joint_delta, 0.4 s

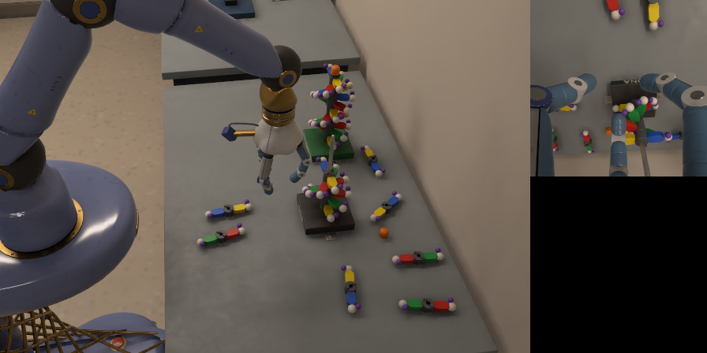R joints 8 29 17 103 -10 51 -42, 515 42 943, -1 0 -100, 58 82 0, 52, tips 0 -34 147, 29 17 147, -29 17 146. Torso joints 534. Base. Camera 380 -711 1675, 11 72 -69, 99 -15 0

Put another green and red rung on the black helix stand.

R527496531578467431373501t500500500i500500500m500500500 B500500500
